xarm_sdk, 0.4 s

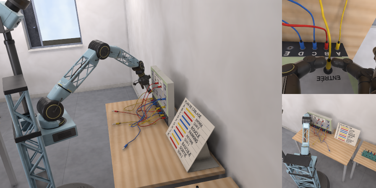R 929 220 136, 35 0 -94, 29 95 11, 9, tips 0 -18 158, 30 110 168, 0 14 160, -30 111 168. Base. Camera -82 -1439 888, 45 81 -37, 86 -51 -7
arm.set_servo_cartesian([929.0, 219.6, 135.8, 173.5, 19.5, 160.9])
arm.set_gripper_position(48)
arm.move_thumb(0.0, -17.5, 158.5)
arm.move_index(30.3, 109.7, 168.0)
arm.move_middle(0.0, 14.4, 160.4)
arm.move_ring(-30.3, 110.9, 167.8)
base.move(0.0, 0.0, 0.0)

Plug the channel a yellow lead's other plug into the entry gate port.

arm.set_servo_cartesian([927.1, 222.6, 129.4, 173.3, 21.8, 160.4])
arm.set_gripper_position(0)
arm.move_thumb(0.0, -9.7, 154.4)
arm.move_index(30.3, 120.7, 160.8)
arm.move_middle(0.0, 2.7, 154.1)
arm.move_ring(-30.3, 120.9, 159.7)
base.move(-0.1, 0.0, 0.0)
